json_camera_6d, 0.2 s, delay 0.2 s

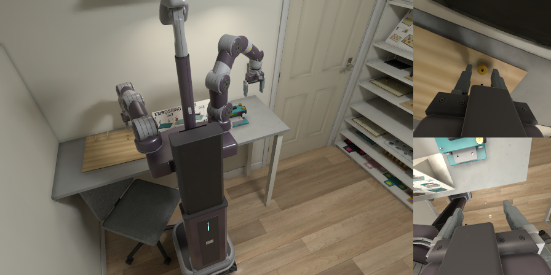R 277 -269 1478, 6 76 65, 94 -26 22, 94. L -525 -77 1766, 2 72 69, 88 -35 33, 45. Base. Camera 1094, -5 -76 -65
{"right": {"position": [0.277, -0.269, 1.478], "rotation": [-0.340, -0.595, 0.728, 0.939, -0.262, 0.225], "gripper": 0.094}, "left": {"position": [-0.525, -0.077, 1.766], "rotation": [-0.479, -0.599, 0.642, 0.878, -0.346, 0.331], "gripper": 0.045}, "base": [0.000, 0.000, 0.000]}

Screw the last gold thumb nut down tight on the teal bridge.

{"right": {"position": [0.277, -0.269, 1.478], "rotation": [-0.340, -0.595, 0.728, 0.939, -0.262, 0.225], "gripper": 0.094}, "left": {"position": [-0.525, -0.071, 1.773], "rotation": [-0.469, -0.568, 0.676, 0.882, -0.343, 0.324], "gripper": 0.045}, "base": [0.000, 0.000, 0.000]}
